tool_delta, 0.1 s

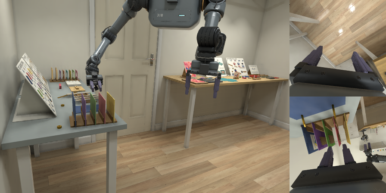R -260 264 1061, 35 34 -87, 93 -3 36, 32. L 229 170 718, 0 100 0, 95 0 -31, 94. Base. Camera 397, 2 27 96, 100 -6 0

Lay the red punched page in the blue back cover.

R499500510496497496500 L500500500 B500500500
